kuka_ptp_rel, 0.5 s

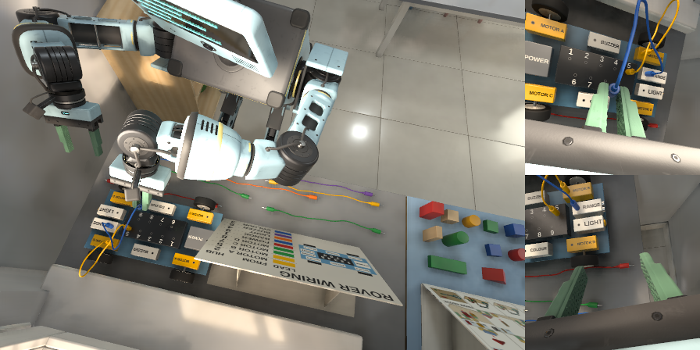R joints 152 62 -80 119 89 -88 46, 542 -266 922, 52 11 -85, 22 -98 2, 65. L joints 147 4 -78 75 80 -93 80, 619 -56 927, 44 -12 -89, 12 -98 18, 12. Torso joints 181. Base. Camera 713 252 1565, -38 -9 -92, -34 94 5

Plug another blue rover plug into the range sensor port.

R: PTP_REL {A1 0.50, A2 1.90, A3 0.76, A4 1.24, A5 1.07, A6 -0.74, A7 -0.60}
L: PTP_REL {A1 -0.97, A2 -5.92, A3 -8.83, A4 1.27, A5 -10.14, A6 6.86, A7 -5.65}
L: GRIP(0.0)
